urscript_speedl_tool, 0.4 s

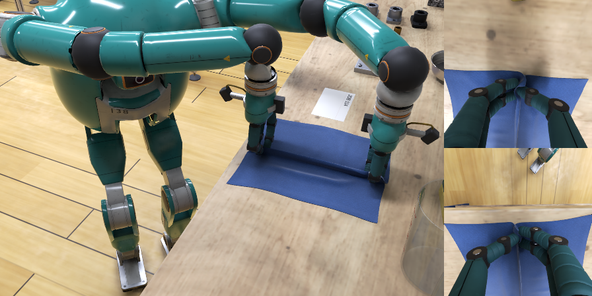R 74 591 729, 4 100 4, 38 -5 92, 0, tips 0 -6 142, 12 8 144, -12 8 144. L 286 591 644, 2 100 4, -38 5 -92, 0, tips 0 6 142, 12 -7 144, -12 -8 144. Camera 1505, 0 63 78, 100 1 0

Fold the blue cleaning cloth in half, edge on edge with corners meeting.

speedl(in_tool([0.000, 0.003, -0.059, 0.10, 0.00, 0.00]), a=5) # right
rq_move(255) # right
set_thumb([0.000, 0.003, -0.002]) # right
set_index([0.000, -0.003, -0.001]) # right
set_middle([0.000, -0.003, -0.002]) # right
speedl(in_tool([-0.001, -0.003, -0.059, -0.08, 0.00, 0.01]), a=5) # left
rq_move(255) # left
set_thumb([0.000, -0.004, -0.003]) # left
set_index([0.000, 0.003, -0.001]) # left
set_middle([0.000, 0.003, -0.001]) # left
